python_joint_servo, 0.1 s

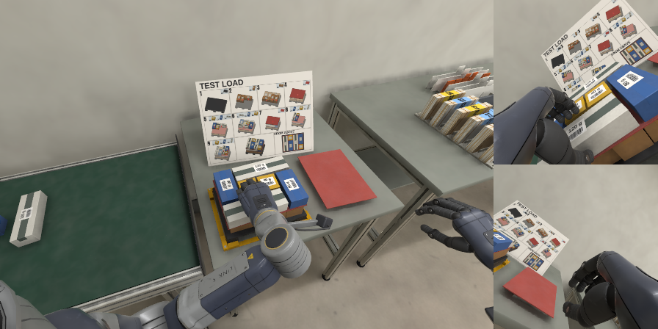R joints 82 11 -25 103 84 -85 -66, 431 -361 172, 64 30 -71, 64 30 71, 23, tips 15 28 125, 21 65 126, 4 65 125, -12 66 121, -28 67 110. L joints -22 17 -35 102 -51 -96 64, 464 24 118, 39 16 -91, -83 -36 -42, 58, tips 15 -10 125, 21 -84 126, 4 -82 125, -12 -83 122, -27 -86 109. Torso joints 582. Base. Camera 112 9 643, 68 9 -73, 12 -99 0
right.servo_j([1.429, 0.192, -0.435, 1.796, 1.467, -1.479, -1.152])
right.gripper.move(0.023)
right.move_thumb(0.015, 0.028, 0.125)
right.move_index(0.021, 0.065, 0.126)
right.move_middle(0.004, 0.065, 0.125)
right.move_ring(-0.012, 0.066, 0.121)
right.move_little(-0.028, 0.067, 0.110)
left.servo_j([-0.377, 0.304, -0.604, 1.773, -0.884, -1.671, 1.123])
left.gripper.move(0.058)
left.move_thumb(0.015, -0.010, 0.125)
left.move_index(0.021, -0.084, 0.126)
left.move_middle(0.004, -0.082, 0.125)
left.move_ring(-0.012, -0.083, 0.122)
left.move_little(-0.027, -0.086, 0.109)
torso.move(0.582)
base.move(0.000, 0.000, 0.000)

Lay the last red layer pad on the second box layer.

right.servo_j([1.431, 0.188, -0.433, 1.796, 1.467, -1.481, -1.155])
left.servo_j([-0.384, 0.306, -0.607, 1.783, -0.887, -1.685, 1.119])
left.move_index(0.021, -0.083, 0.126)
left.move_middle(0.004, -0.083, 0.125)
